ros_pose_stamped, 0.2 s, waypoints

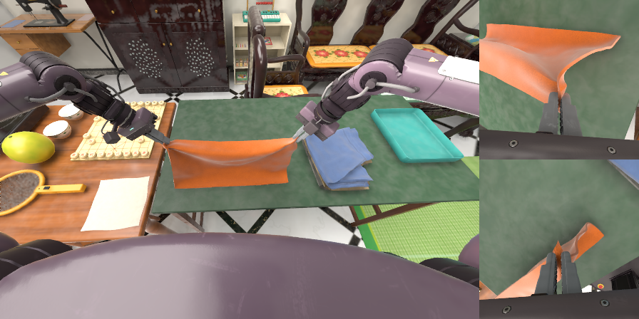R 495 -187 984, 15 27 -95, -60 -75 -30, 6. L 462 274 982, 7 -49 -87, -8 86 -50, 3. Base. Head 2 58. Camera 125 4 1414, 53 2 -85, 4 -100 0
right_pose: {position: {x: 0.4953, y: -0.1869, z: 0.9838}, orientation: {x: -0.934, y: 0.323, z: -0.026, w: 0.151}}
right_gripper: {position: 0.0056}
left_pose: {position: {x: 0.4624, y: 0.2735, z: 0.9821}, orientation: {x: -0.049, y: 0.965, z: -0.257, w: 0.022}}
left_gripper: {position: 0.0028}
base: {forward: 0.0000, left: 0.0000, turn_left: 0.000}
head: {pan: 0.037, tilt: 1.004}

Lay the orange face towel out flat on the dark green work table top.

right_pose: {position: {x: 0.5116, y: -0.1855, z: 0.9702}, orientation: {x: -0.936, y: 0.322, z: -0.035, w: 0.136}}
right_gripper: {position: 0.0047}
left_pose: {position: {x: 0.4795, y: 0.2756, z: 0.9681}, orientation: {x: -0.051, y: 0.965, z: -0.257, w: 0.031}}
left_gripper: {position: 0.0023}
head: {pan: 0.038, tilt: 1.004}
